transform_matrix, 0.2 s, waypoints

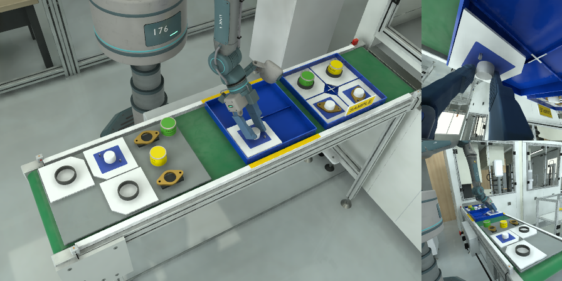R 619 50 53, 58 17 -80, -24 97 3, 33. Camera 1166 -608 1030, -48 40 -78, 60 80 4
matrix: -0.779 -0.236 0.581 0.619 -0.171 0.971 0.166 0.050 -0.604 0.029 -0.797 0.053; gripper: 0.033

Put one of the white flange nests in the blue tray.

matrix: -0.778 -0.236 0.582 0.619 -0.171 0.971 0.165 0.049 -0.604 0.029 -0.796 0.042; gripper: 0.020
